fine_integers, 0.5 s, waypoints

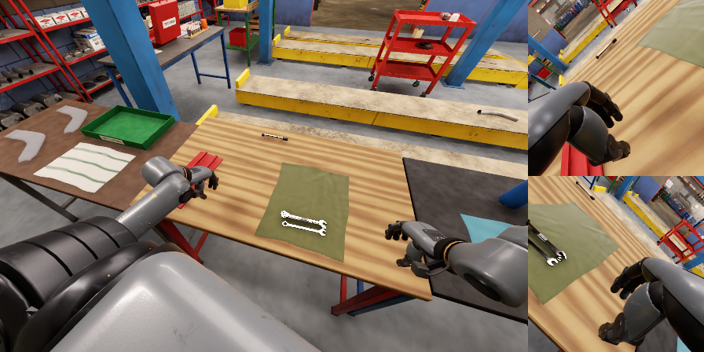R 455 -161 144, 0 0 -100, 91 42 0, 50, tips 17 13 124, 27 80 125, 6 80 124, -16 80 121. L 362 425 89, 0 -1 -100, -99 -11 0, 32, tips 16 -22 124, 26 -71 125, 6 -71 125, -13 -40 66. Base. Camera 116 40 652, 55 34 -76, 52 -85 0
45504,-16143,14406,16890,26454,-11,5018,1689,1331,12382,2653,7968,12480,560,8031,12440,-1558,8046,12116,36163,42487,8914,23402,-20919,96,3202,1640,-2246,12384,2572,-7101,12452,560,-7095,12461,-1311,-4023,6633,0,0,0

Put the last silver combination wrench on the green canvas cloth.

45532,-16139,14396,16889,26451,-21,5005,1619,1324,12382,2646,7990,12481,560,8045,12416,-1584,8023,12115,30742,58068,6263,23065,-21344,100,3156,1648,-2241,12381,2535,-7110,12449,560,-7102,12457,-1332,-4043,6621,0,2,0
